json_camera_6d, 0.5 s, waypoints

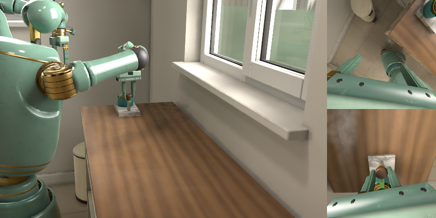R -168 -68 1643, -2 95 31, -89 13 -43, 33. L -507 -241 1685, -3 95 30, 65 25 -72, 110. Base. Camera 541, 3 -95 -30
{"right": {"position": [-0.168, -0.068, 1.643], "rotation": [0.453, 0.287, -0.844, -0.891, 0.129, -0.434], "gripper": 0.033}, "left": {"position": [-0.507, -0.241, 1.685], "rotation": [0.757, -0.178, 0.628, 0.653, 0.247, -0.716], "gripper": 0.110}, "base": [0.000, 0.000, 0.000]}

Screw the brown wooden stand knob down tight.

{"right": {"position": [-0.168, -0.068, 1.643], "rotation": [0.463, 0.285, -0.839, -0.886, 0.133, -0.444], "gripper": 0.051}, "left": {"position": [-0.507, -0.241, 1.684], "rotation": [0.757, -0.179, 0.628, 0.653, 0.247, -0.716], "gripper": 0.110}, "base": [0.000, 0.000, 0.000]}
